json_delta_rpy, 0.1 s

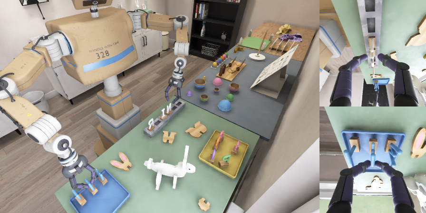R 459 -487 854, 27 1 -96, 0 100 1, 6, tips 0 -12 146, 0 11 146. L 427 125 891, 0 -35 -94, 100 0 0, 24, tips 0 20 146, 0 -20 147. Base. Camera 894 -522 1547, -49 57 -66, 77 64 -2

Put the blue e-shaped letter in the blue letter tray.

{"right": {"position": {"x": -0.1, "y": 0.0, "z": -1.2}, "grip": 0.00}}
